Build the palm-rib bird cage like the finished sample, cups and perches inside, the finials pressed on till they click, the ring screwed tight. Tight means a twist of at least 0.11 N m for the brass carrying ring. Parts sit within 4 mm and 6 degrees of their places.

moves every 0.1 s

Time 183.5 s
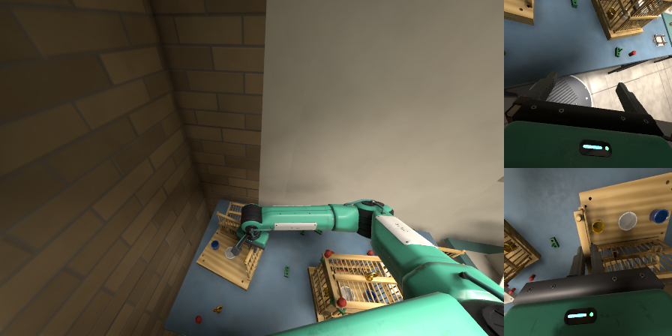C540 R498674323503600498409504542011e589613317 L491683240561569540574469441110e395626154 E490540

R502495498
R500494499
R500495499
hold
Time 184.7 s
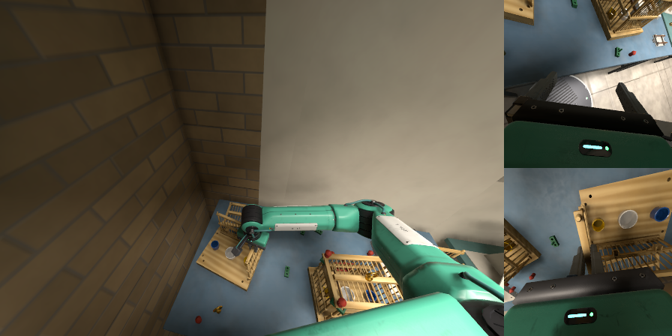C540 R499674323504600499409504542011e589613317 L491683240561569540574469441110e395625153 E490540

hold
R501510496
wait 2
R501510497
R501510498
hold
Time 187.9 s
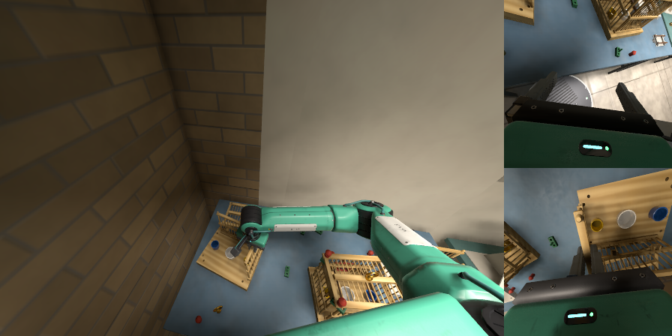C540 R498674323503600500410503543012e589614317 L491683240561569540574469441110e395625154 E490540

R502497498
R501495499
hold
hold
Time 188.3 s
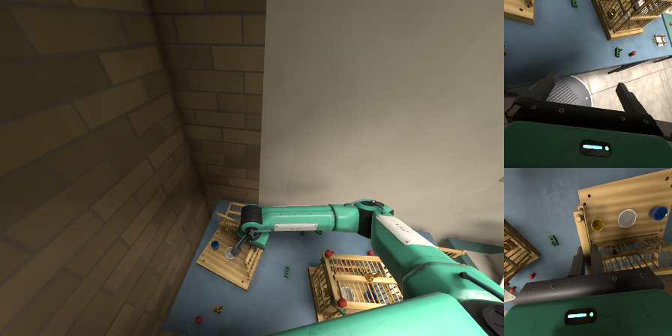C540 R499673323504600500410503543011e589613317 L491683240561569540574469441110e395625153 E490540

hold
R502499498501500499500
R504499497
R503502497
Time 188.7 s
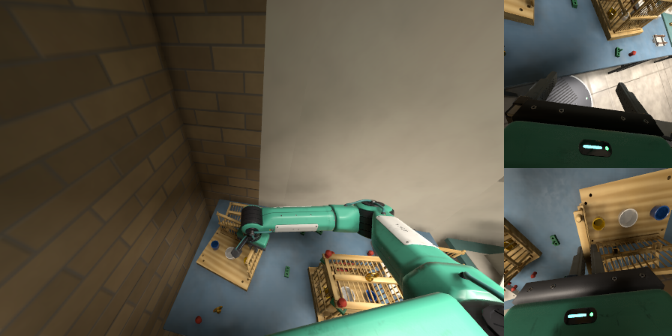C540 R500673322505600501410504543011e590613317 L491683240561569540574469441110e395625153 E490540

R501506498
R500508499
R500508499501499500500
R501509498
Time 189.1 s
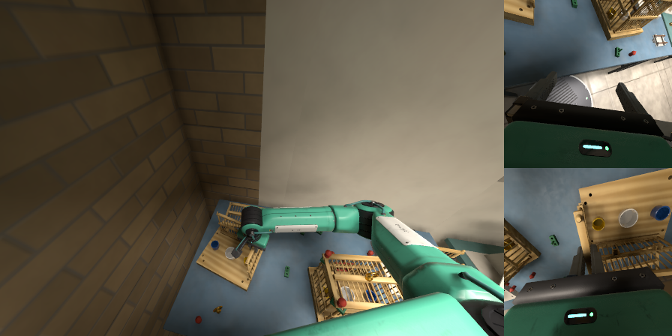C540 R499674323504600502409503542012e589614317 L491683240561569540574469441110e395625153 E490540

hold
hold
R501508496500500499500
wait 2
R502508497
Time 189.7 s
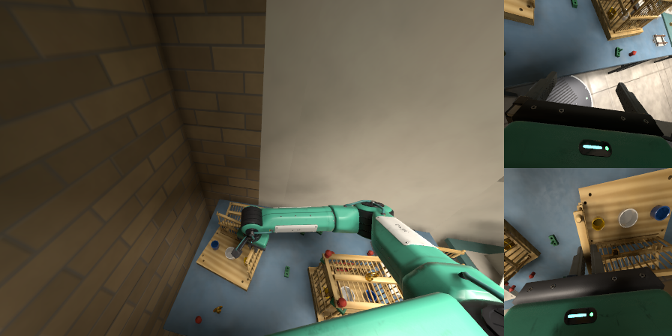C540 R499674323504600502409503542012e589614317 L491683240561569540574469441110e395625153 E490540

R502508498
R501508499
hold
R502508498
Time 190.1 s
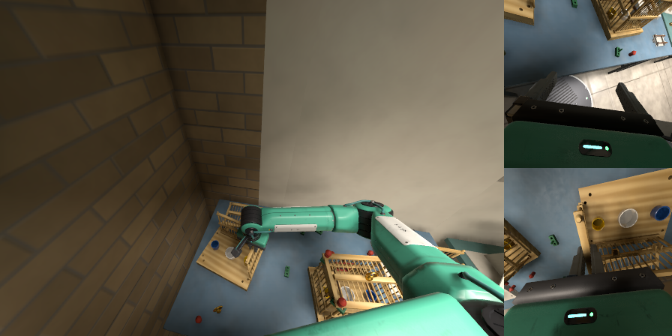C540 R499674323505600501409504542012e589614317 L491683240561569540574469441110e395625153 E490540

hold
R502507498
R502501498
R502494498501500501500
R500492498502500504500e508495500
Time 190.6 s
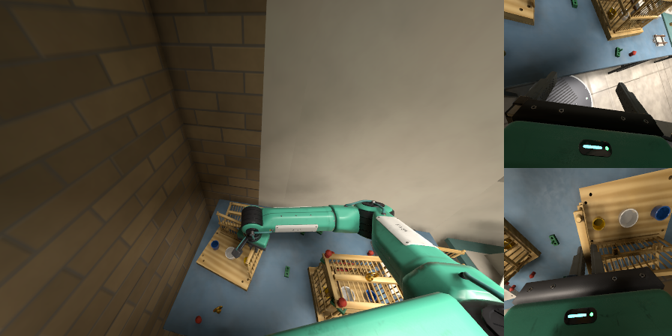C540 R500673323504600502409503542012e590613316 L491683240561569540574469441110e395625153 E490540

R499494498503500507500
R499497498502500505500
hold
hold
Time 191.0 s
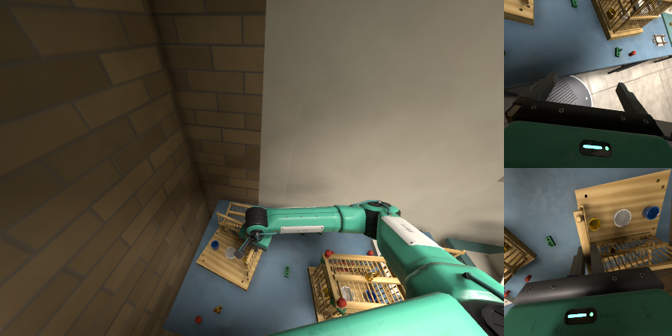C540 R499672322498600505409496542011e593613316 L491683240561569540574469441110e395625153 E490540

hold
hold
R501500499499500500500
R500502499499501499500
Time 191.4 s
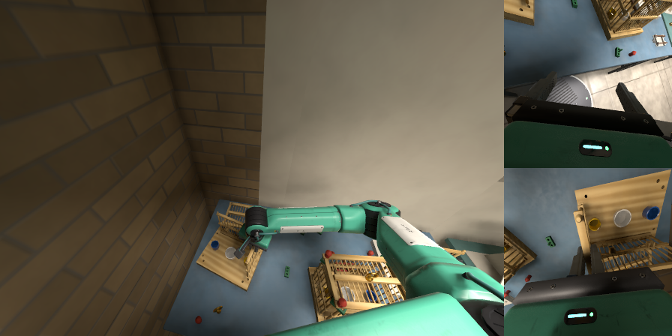C540 R499672322498600504409496542011e593613316 L491683240561569540574469441110e395625153 E490540

R500505499499501499500
R500507499
R501508499
R500508499
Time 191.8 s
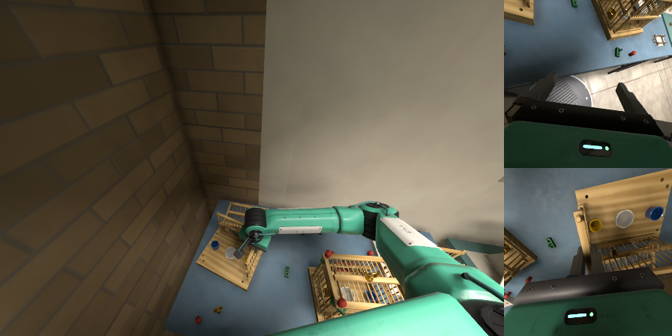C540 R499675322499600503410497543011e593614315 L491683240561569540574469441110e395625153 E490540

R500505499
hold
hold
R501504499
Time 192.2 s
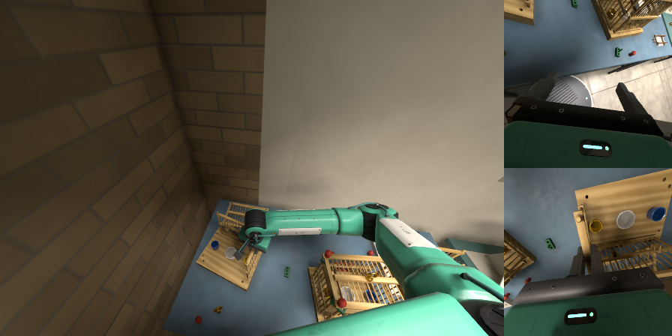C540 R499676322499600503410498543011e592614315 L491683240561569540574469441110e395625153 E490540

R501509499500500500521
R500507499
hold
hold
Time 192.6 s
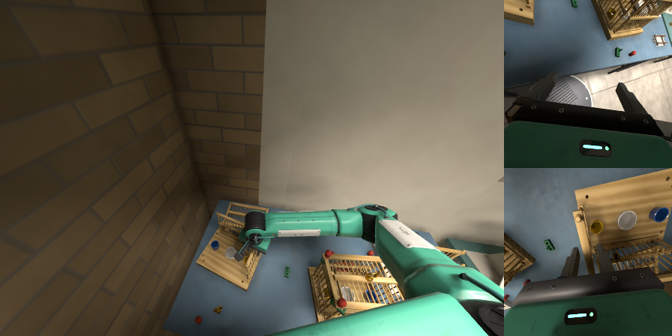C540 R499679322499600503410498543032e592616314 L491683240561569540574469441110e395625153 E490540

R500497499
R500485499
R501472500
R501470500500502500500
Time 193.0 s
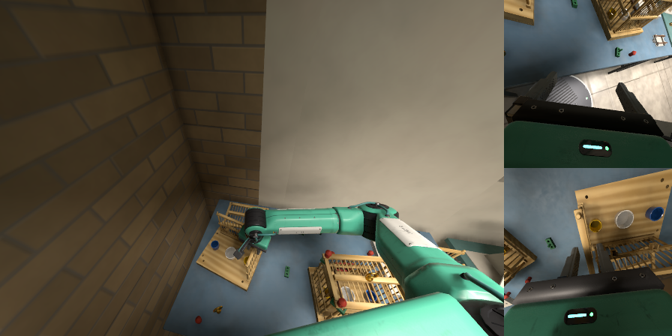C540 R499673322498600503410497543032e593613315 L491683240561569540574469441110e395625153 E490540

R504474499500506500500
R519476502500512500500
R536476505500516501500e535484492
R550479505499515501500
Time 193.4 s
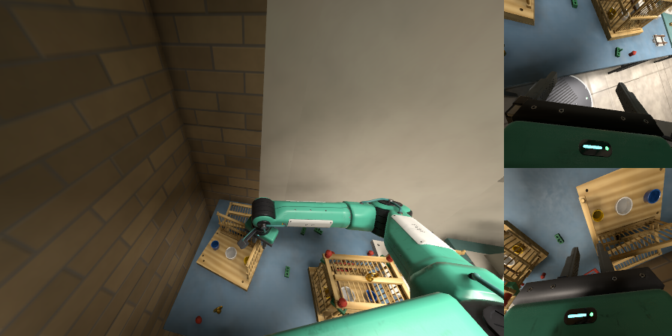C540 R507662323498600503418497557032e601609314 L491683240561569540574469441110e395625153 E490540

R560482506499512500500
R562487505499509500500
R563489504499508500500
R562490503500508499500
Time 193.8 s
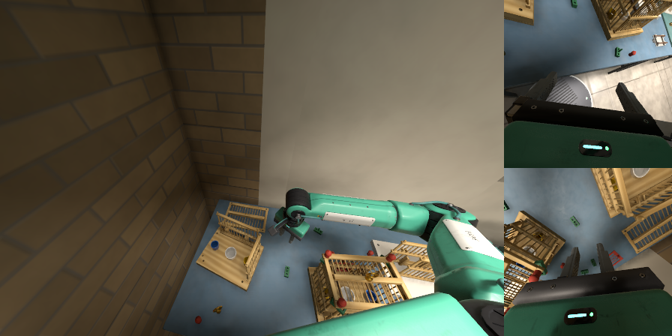C540 R534656326498600502428497569032e625598301 L491683240561569540574469441110e394625153 E490540

R562491502500508499508e547466462
R563491501499509500500e543462459
R564492500499509500500
R564493498500510499500
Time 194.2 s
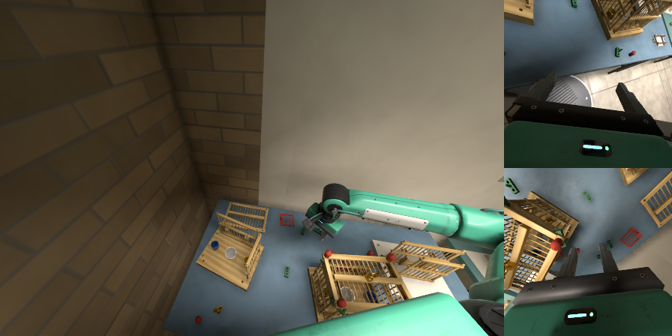C540 R561652326498600502438498578040e643582283 L491683240561569540574469441110e394625153 E490540

R563494496500511499500
R563495495500511500500
R563496494500512500500
R564497493499512499500
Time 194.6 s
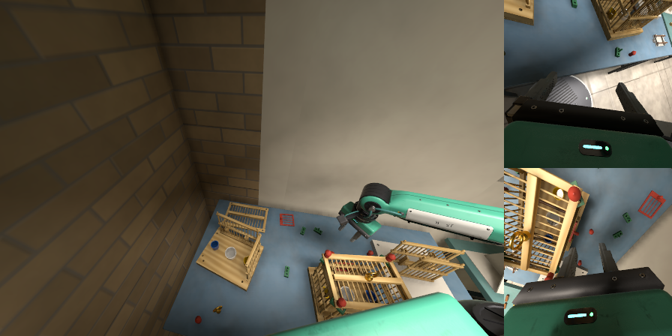C540 R590651325499600502453498588040e653565263 L491683240561569540574469441110e394625153 E490540

R562500492499512499500
R562502491500513500500
R563503490500514500500e503475469
R562505489500514499500e501481475
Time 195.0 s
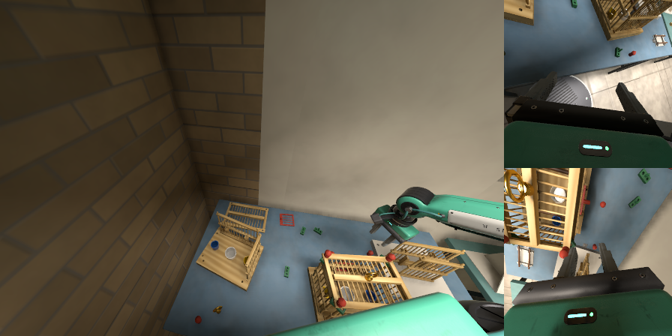C540 R617652321499600501471499596040e656552248 L491683240561569540574469441110e394625153 E490540

R562508489500514499500
R561510488499513499500
R561511488500514499500
R560514487500514499500
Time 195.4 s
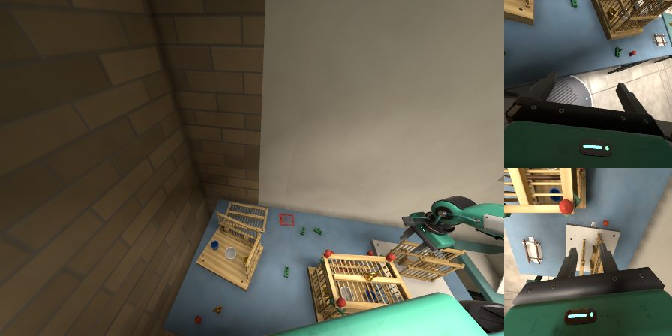C540 R645657316499600501492499600040e655546242 L491683240561569540574469441110e394625153 E490540

R559515488500514500500
R558516488500514500500
R555517488500513499500
R543515490500510498500
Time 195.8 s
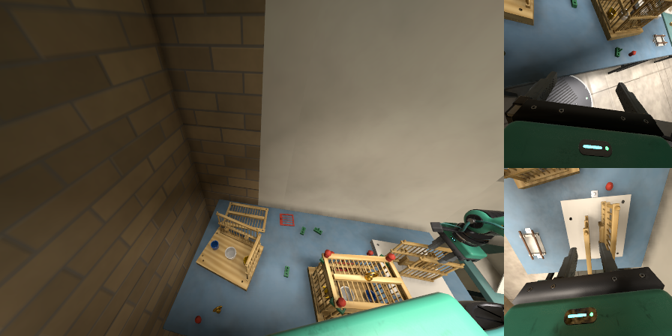C540 R670665311499600500513500599040e655547243 L490683240561569540574469441110e394625153 E490540

R529511492500507499500
R514506496500504499500
hold
hold
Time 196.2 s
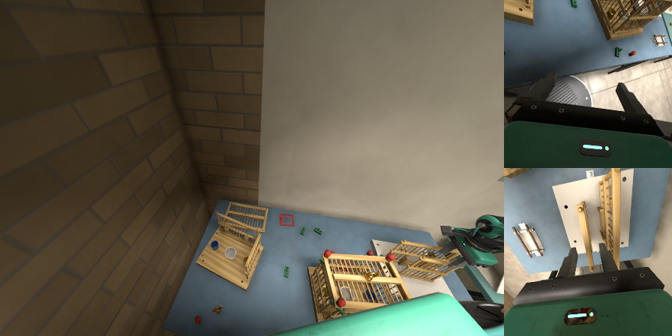C540 R678668309500600500520500598040e655549245 L490683240561569540574469441110e394625153 E490540

hold
hold
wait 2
R498499500
hold
